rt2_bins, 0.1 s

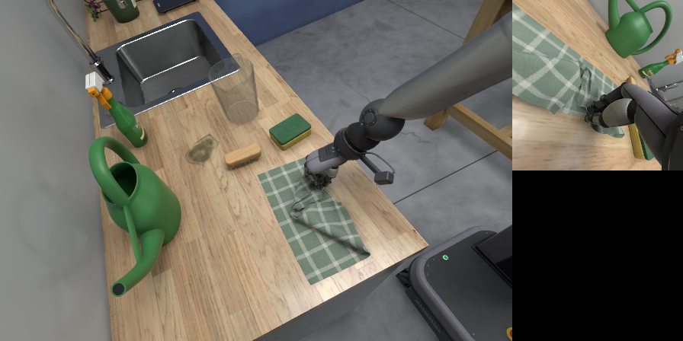R 534 -359 14, 0 0 -100, 90 -44 0, 0, tips 12 30 106, 18 43 106, 3 41 106, -11 38 103. Camera 709 -98 543, -9 -57 -82, -90 40 -18

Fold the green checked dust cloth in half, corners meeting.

0 128 128 129 128 128 128 255 129 131 125 128 126 127 128 127 127 128 128 128
